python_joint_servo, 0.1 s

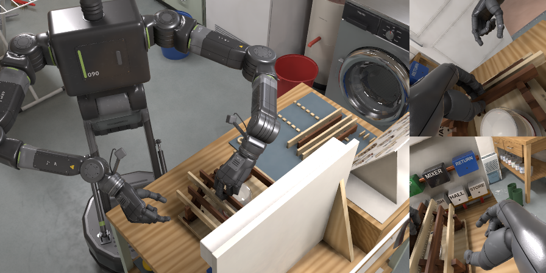R joints 77 27 -93 92 32 -28 120, 556 77 1008, 4 82 -57, 100 -5 0, 30, tips 15 16 124, 15 78 126, 7 44 74, -10 40 66, -21 39 60. L joints 76 52 -71 76 109 -64 -47, 556 260 1020, 5 -8 -100, -45 89 -10, 3, tips 14 -41 124, 24 -58 125, 6 -59 125, -10 -43 56, -22 -42 51. Torso joints 348. Base. Camera 1331 5 2107, -67 17 -72, 27 96 -2
right.servo_j([1.349, 0.467, -1.629, 1.609, 0.555, -0.490, 2.099])
right.gripper.move(0.030)
right.move_thumb(0.015, 0.016, 0.124)
right.move_index(0.015, 0.078, 0.126)
right.move_middle(0.007, 0.044, 0.074)
right.move_ring(-0.010, 0.040, 0.066)
right.move_little(-0.021, 0.039, 0.060)
left.servo_j([1.333, 0.906, -1.244, 1.324, 1.904, -1.108, -0.820])
left.gripper.move(0.003)
left.move_thumb(0.014, -0.041, 0.124)
left.move_index(0.024, -0.058, 0.125)
left.move_middle(0.006, -0.059, 0.125)
left.move_ring(-0.010, -0.043, 0.056)
left.move_little(-0.022, -0.042, 0.051)
torso.move(0.348)
base.move(0.000, 0.000, 0.000)

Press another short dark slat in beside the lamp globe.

right.servo_j([1.349, 0.468, -1.628, 1.611, 0.554, -0.491, 2.099])
right.move_index(0.015, 0.079, 0.126)
left.servo_j([1.334, 0.905, -1.245, 1.328, 1.901, -1.107, -0.816])
left.gripper.move(0.000)
left.move_thumb(0.015, -0.047, 0.121)
left.move_index(0.023, -0.054, 0.124)
left.move_middle(0.006, -0.056, 0.123)
left.move_ring(-0.011, -0.043, 0.056)
